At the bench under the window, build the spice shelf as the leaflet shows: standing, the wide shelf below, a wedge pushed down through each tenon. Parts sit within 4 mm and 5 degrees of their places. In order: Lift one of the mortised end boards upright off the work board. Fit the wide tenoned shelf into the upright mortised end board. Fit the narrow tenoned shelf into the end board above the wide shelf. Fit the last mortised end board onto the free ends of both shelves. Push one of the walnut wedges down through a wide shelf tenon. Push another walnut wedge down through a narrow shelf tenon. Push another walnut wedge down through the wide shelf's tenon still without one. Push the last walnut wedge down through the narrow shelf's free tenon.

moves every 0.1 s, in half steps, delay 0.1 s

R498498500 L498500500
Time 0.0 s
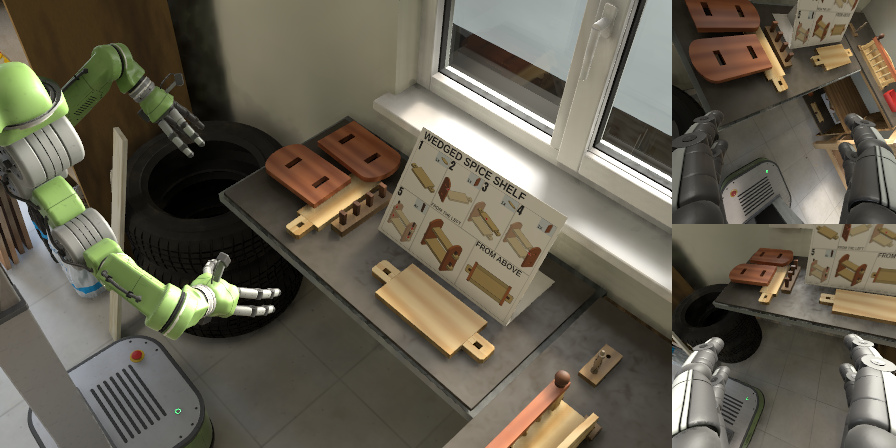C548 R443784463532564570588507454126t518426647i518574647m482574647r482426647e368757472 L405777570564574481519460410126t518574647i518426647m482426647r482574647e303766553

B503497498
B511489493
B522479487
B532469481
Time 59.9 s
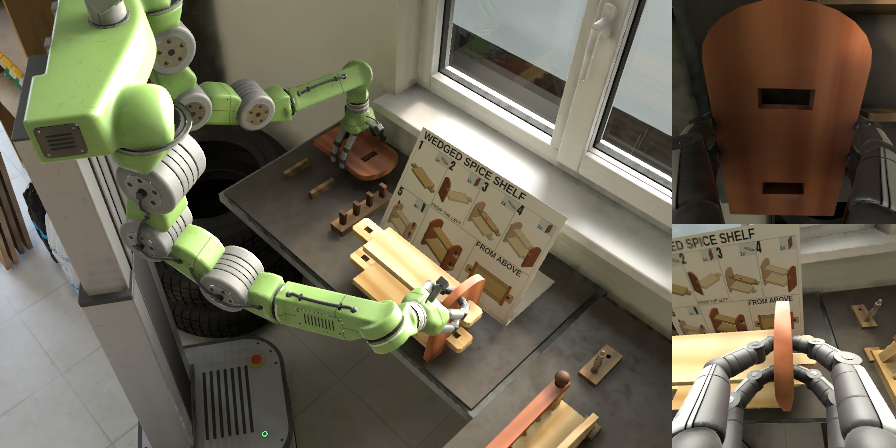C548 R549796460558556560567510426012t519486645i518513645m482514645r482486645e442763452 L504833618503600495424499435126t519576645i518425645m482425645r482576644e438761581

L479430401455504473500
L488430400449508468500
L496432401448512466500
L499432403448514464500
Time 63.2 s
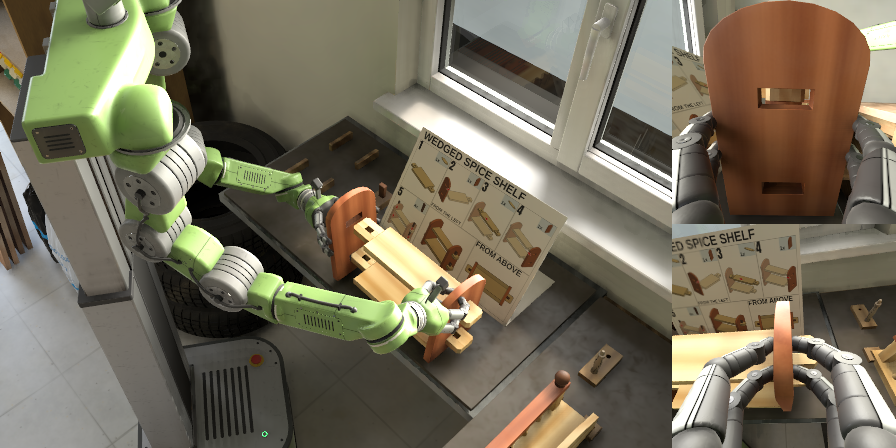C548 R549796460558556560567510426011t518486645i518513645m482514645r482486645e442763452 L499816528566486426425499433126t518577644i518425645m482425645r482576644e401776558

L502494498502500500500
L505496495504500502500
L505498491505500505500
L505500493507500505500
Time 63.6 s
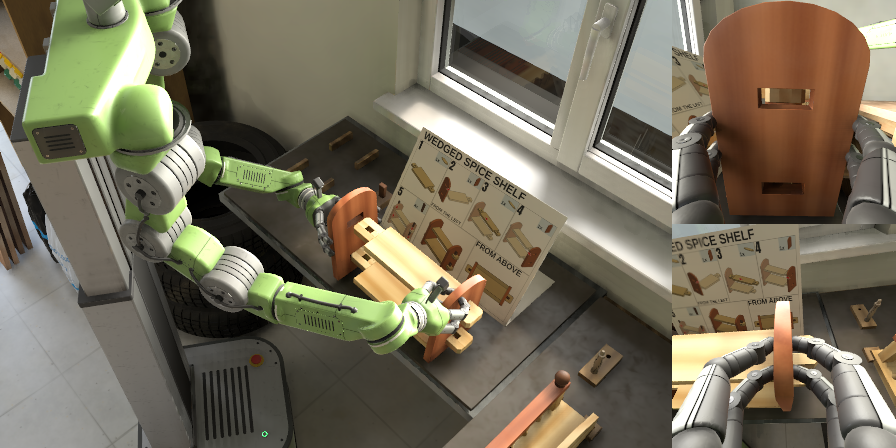C548 R549796460558556560567510426011t518486645i518513645m482514645r482486645e442763452 L500815527566489426425499433126t518577644i518425645m482425645r482576644e400775557

L505502495507500505500
L507502495505500505500
L505502493504500504500
L505500493504500504500
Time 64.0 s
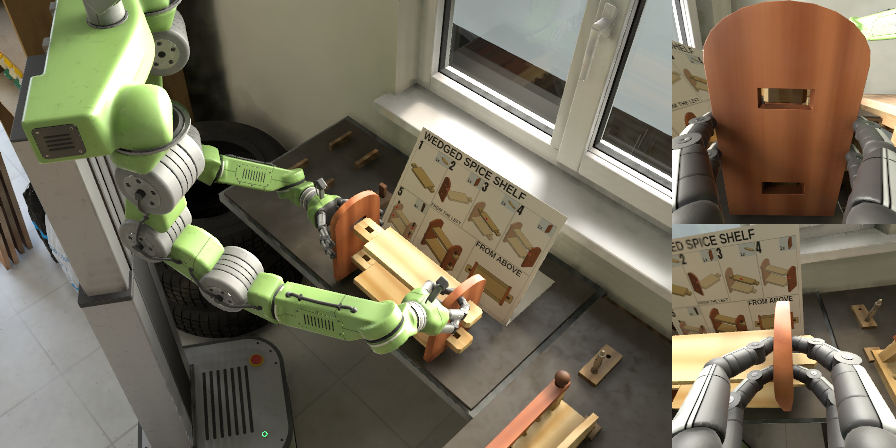C548 R549796460558556560567510426011t518486645i518513645m482514645r482486645e442763452 L501816526566494425425500434126t518577644i518425645m482425645r482576644e399775557

L505498493504500502500
L507498493504500502500
L507498491504500502500t500470507i500542507m500542507
L507498491
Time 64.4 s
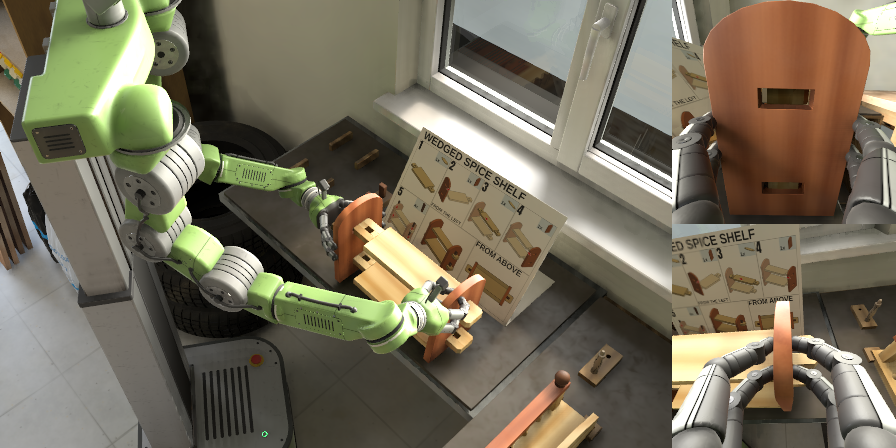C548 R549796460558556560567510426011t518486645i518513645m482514645r482486645e442763452 L502816525566498425425500434126t518577644i518425645m482425645r482576644e399774557

L505496491502500502500
L505496495502500502500
hold
hold
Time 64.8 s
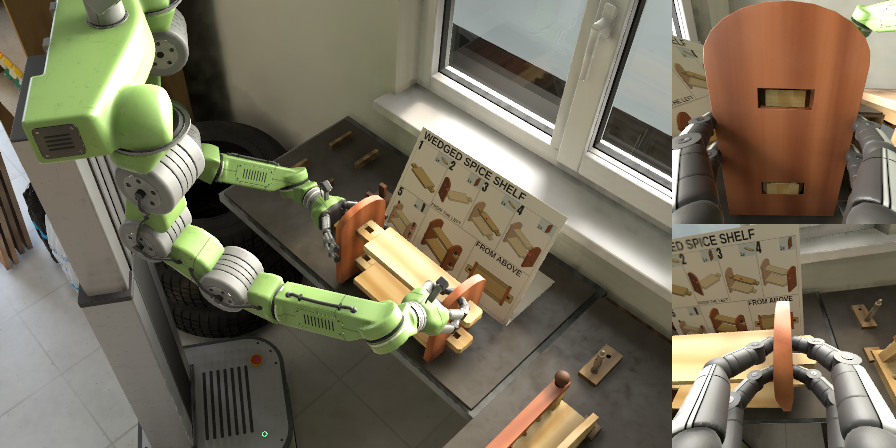C548 R549796460558556560567510426011t518486645i518513645m482514645r482486645e442763452 L504816523567500425425499433126t518576644i518425645m482425645r482576644e399774557

hold
L500500498
R498508502500500500500 L502500496
R496508504 L505500495
R496508504498500500500 L505502493
R493508505498500498500 L505502493
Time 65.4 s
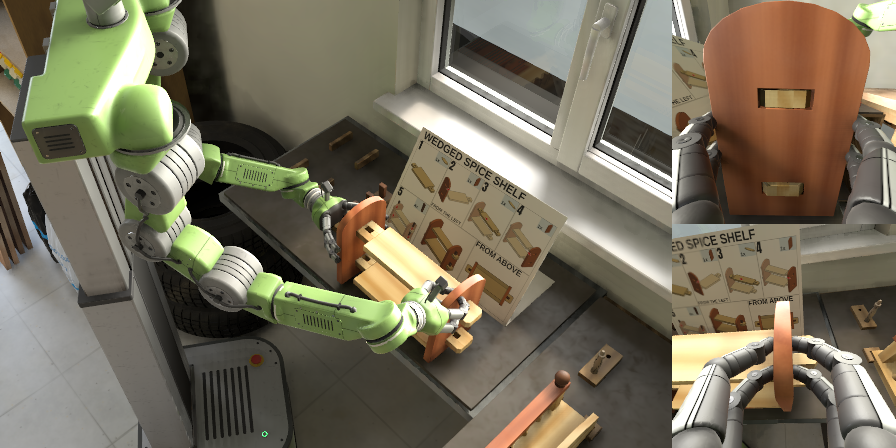C548 R549796460558555560567509426011t518486645i518513645m482514645r482486645e441763452 L504816523566500425425499434126t518576644i518425645m482425645r482576644e399774557

R493506505498500498500 L505500493498498500500
R493506505498500500500 L505500493
R493506507496500500500 L505500493
R493508507496500498500 L505502493500500498500
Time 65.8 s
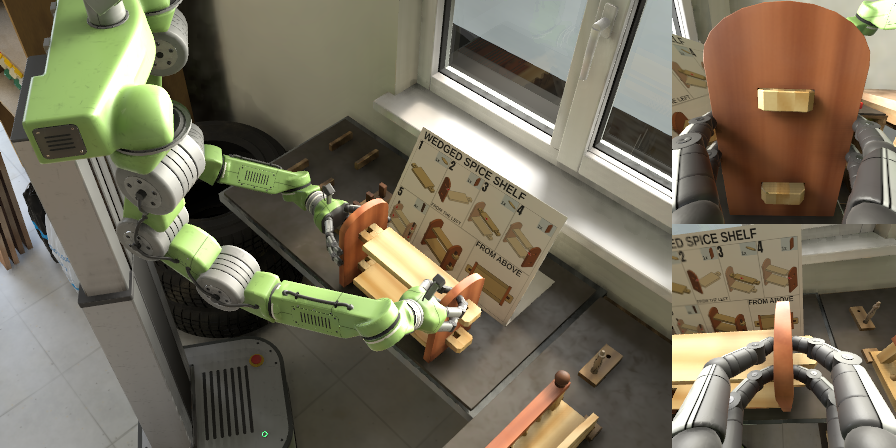C548 R548796461559555559567507426011t518486645i518513645m482514645r482486645e440764453 L505817521567499426426499433126t518576644i518425645m482425645r482576644e400774558

R493508507 L505502493
R493508505498500498500 L505500493498500498500
R493508505 L507500493
R493508505498500500500 L505502493
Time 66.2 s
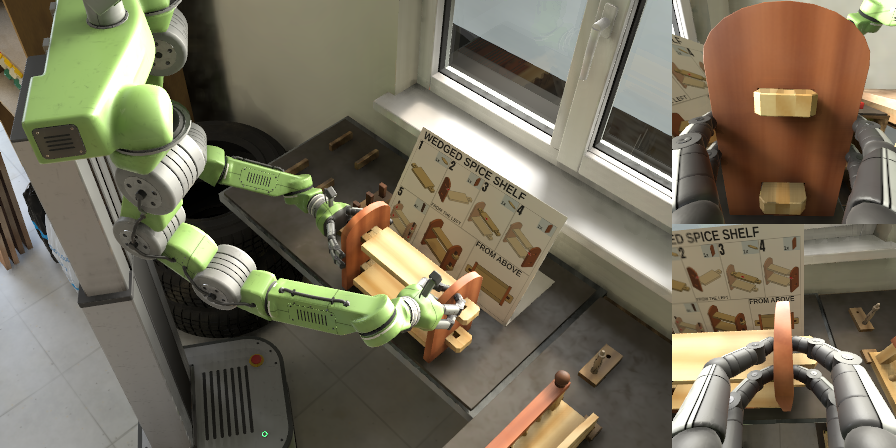C548 R547796462560556557567504426011t518486645i518513645m482514645r482486645e438764454 L507817520567498426426500433126t518576644i518425645m482425645r482576644e402775558

R493506505498498500500 L505500493
R493506505498498498500 L505500493
R493508505498500498500 L505500495498500500500
L503500494
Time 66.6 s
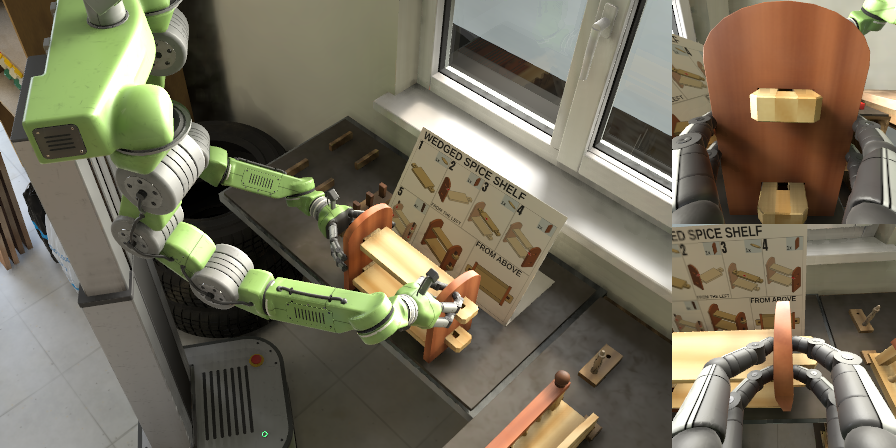C548 R546796463561556557567502426011t518486645i518513645m482514645r482486645e436765454 L508818518567498426426500433126t518576644i518425645m482425645r482576644e403775558

L503500494
L503500494
L503500492
L503502492
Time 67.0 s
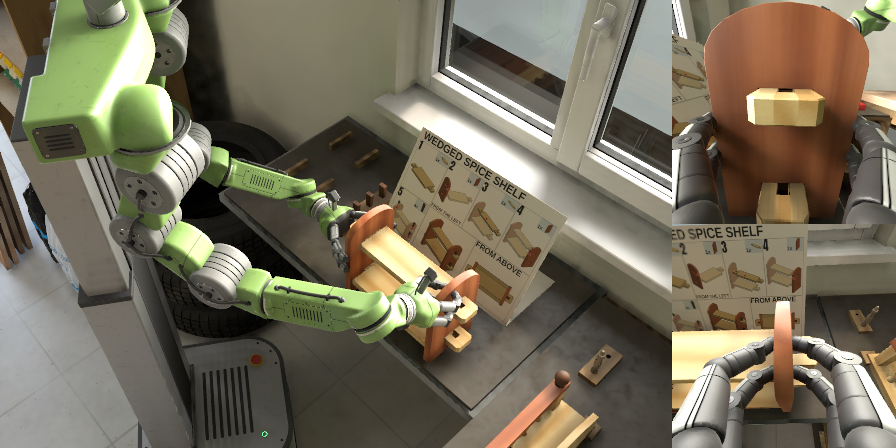C548 R546796463561555556567501426011t518486645i518513645m482514645r482486645e436765455 L509818517567497426426500433126t518576645i518425645m482425645r482576644e404775558

L505502495t501469507i499541507m499541507r499456507
hold
L503502494
R498504502 L502504496
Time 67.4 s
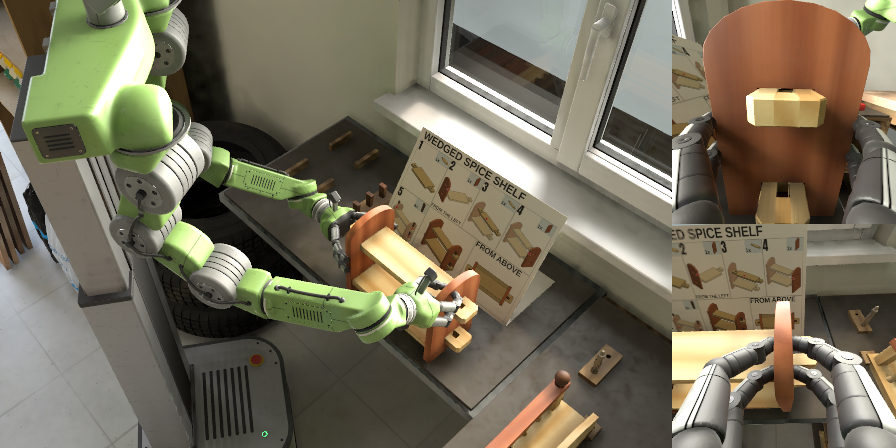C548 R546796463561556556567501426012t518486645i518514645m482514645r482486645e436765455 L509818517567497426426500433126t519576645i518425645m482425645r482576644e405776558

R498502502 L500504498
R498500502 L500502500
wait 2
L498504500t500478506i500529507m500529507r500469507
Lt500494502i500508503m500508503r500491503
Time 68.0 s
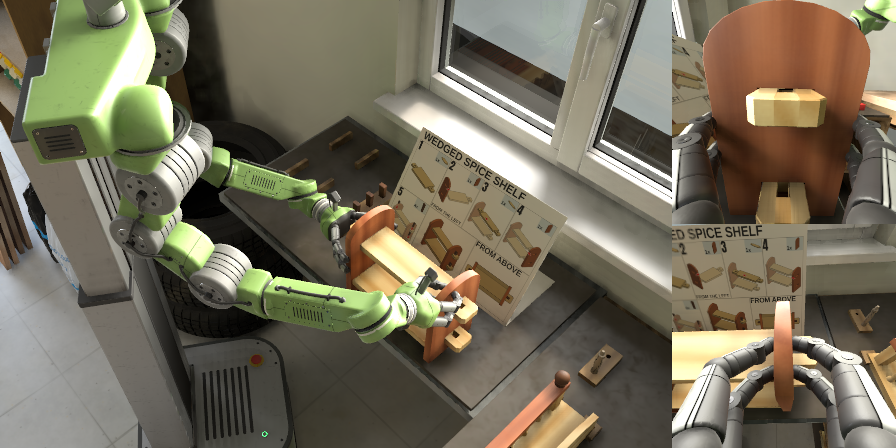C548 R546796463561556556567501426012t518486645i518513645m482514645r482486645e436765455 L509818517567497426426500433126t519577644i518425645m482425645r482576644e405776558

L498504500t500501500i500499500m500499500r500501500
L496502502502500502500t500501500i500499500
L484496512507500507500t500501500i500499500m500499500r500501500
L475490525514500514500t500501500i500499500m500499500r500501500
R496500502 L472484531516500516500t500504498i500496498m500495498r500504498
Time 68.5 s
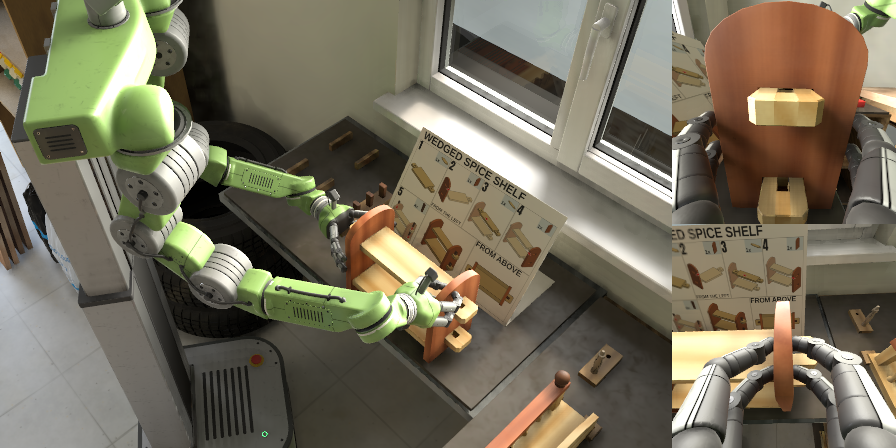C548 R546796463561556556567501426011t518486645i518513645m482514645r482486645e436765455 L507818519567502426426500433126t519579644i518422644m482422644r482579644e403775558

L474486529514500514500t500508495i500492495m500491495r500508495
L484492516509500509500i500492495m500492495
L495496505
Rt501523487 Lt499501499m500498498r500502499
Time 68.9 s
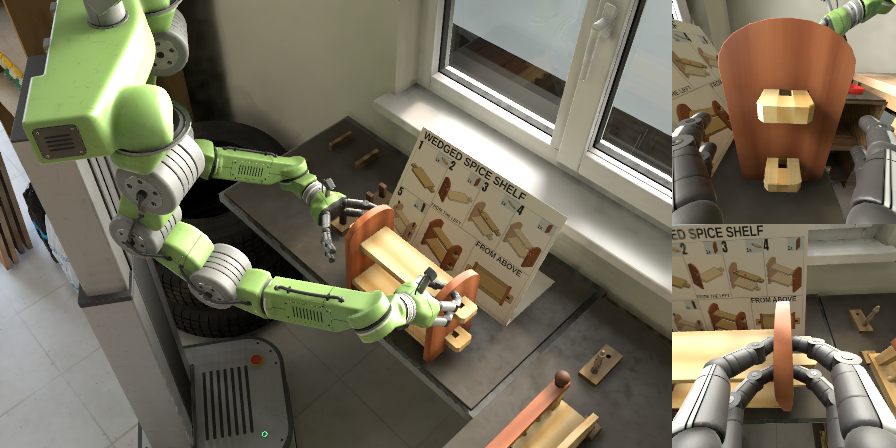C548 R546796463561556556567501426012t518486645i518513645m482514645r482486645e436765455 L503816523566514427426499433126t519586639i518415640m482414640r482586639e395771557

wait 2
Lr500499500
R498500502500500500500 L496498502
L494498501
hold
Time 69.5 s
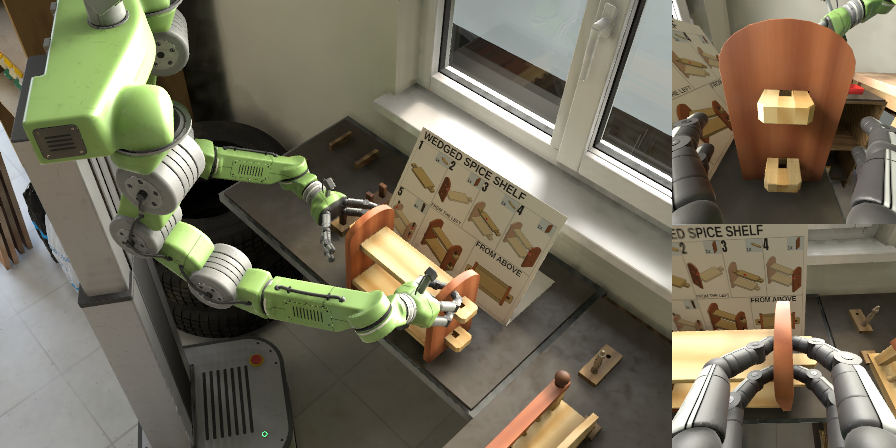C548 R546796463561556556567501426011t519486645i518513645m482514645r482486645e436765455 L503816523566514426426499433126t518587639i518413639m482413639r482586639e395770557

hold
hold
L495492509516502498500t500494504i500507504m500505504r500495503
L492484517535506496500t500488507i500513507m500511507r500490506
Re500502500 L491476525553514494500t500488507i500513507m500512507r500489507e487466494
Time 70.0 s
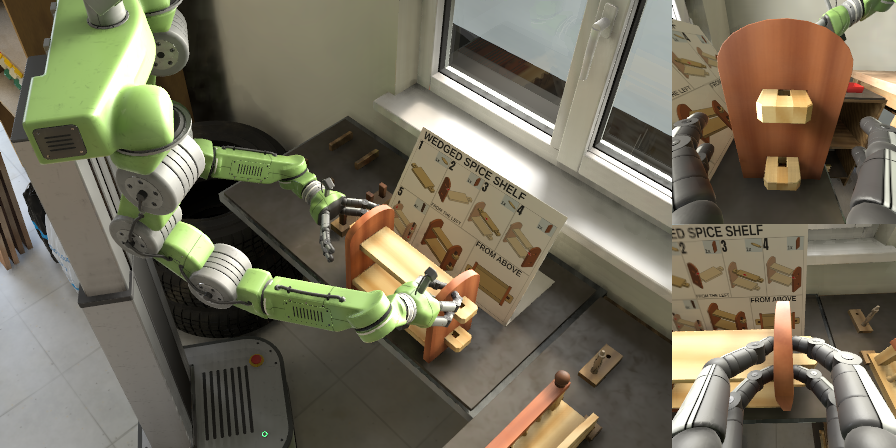C548 R546796463561556556567501426011t519486645i518513645m482514645r482486645e436765455 L503816523566515426426500433126t518587639i518414639m482413639r482586639e394770556

L489472529563520491500t500490504i500511504m500514505r500490505
L488472531568526488500t500493502i500510502m500513503r500490503
L488474533566532486500t500495501i500512501m500510501r500490502
L490474533565538481500t500496500i500513500m500511500r500488501
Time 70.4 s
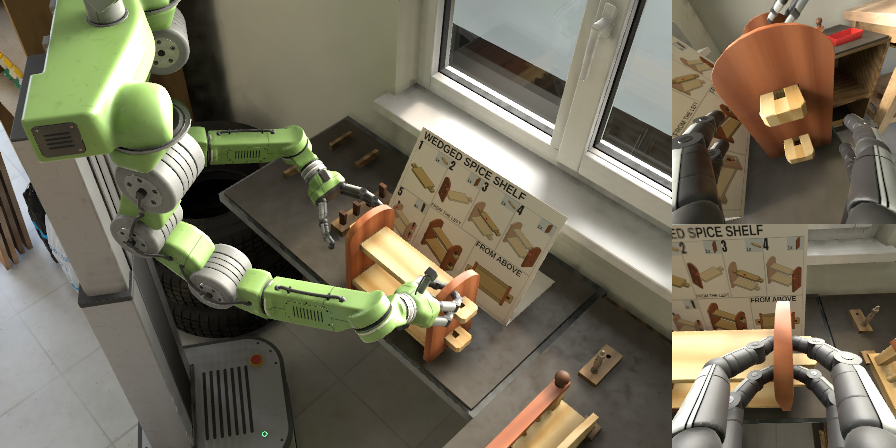C548 R546796463561556556567501426011t519486645i518513645m482514645r482486645e436765455 L500811530558544432419533452126t518572646i518429646m482430646r482573646e391763555

L490478531563546479500t500495500i500512500m500511500r500488500
L491482529559552479500t500492500i500511500m500511500r500489500
L493486529557558479500t500490500i500512500m500512500r500489500
L496490530553562478500t500491500i500512500m500512500r500489500
